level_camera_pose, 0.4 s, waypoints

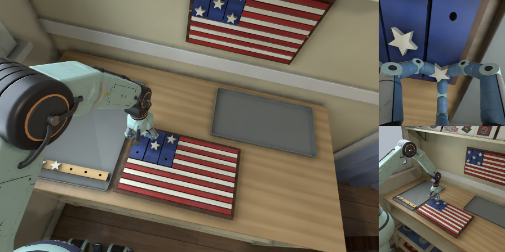R -99 781 369, 2 100 -1, -86 2 51, 21, tips 0 -21 131, 14 9 131, -15 9 131. Base. Camera 1647, 9 88 46, 99 -10 0
R475695342502600499414502551021t500500500i500500500m500500500 B500500500

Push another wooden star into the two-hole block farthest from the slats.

R476693342501600499414501551028t500497500i504502501m497502500
